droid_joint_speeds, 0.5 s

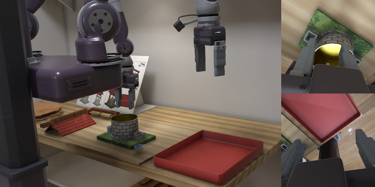R joints 36 14 13 122 0 31 -6, 312 -372 294, 0 0 -100, -49 -87 0, 94. L joints -31 35 34 98 -14 17 63, 355 28 130, -1 9 -100, 31 -95 -9, 44. Torso joints 830. Base. Camera -570 -891 460, 72 65 -22, 66 -75 -7

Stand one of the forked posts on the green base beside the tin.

[0.00, 0.00, 0.00, 0.00, 0.00, 0.00, 0.00, 0.00, 0.45, 0.09, 0.13, -0.37, -0.57, 0.34, 0.90, 0.53, 0.000, 0.000, 0.000, 0.000]
